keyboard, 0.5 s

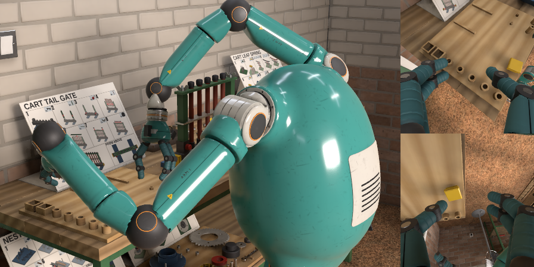R -133 548 1501, -7 94 -35, 84 -13 -52, 63, tips 0 -41 145, 12 39 146, -12 39 146. L -340 522 1404, -1 68 73, 100 2 0, 60, tips 0 39 145, 12 -38 146, -12 -38 146. Base. Camera 1523, 0 28 96, 100 1 0

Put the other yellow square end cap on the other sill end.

R> a38 f40 s22 i10 q6 j1
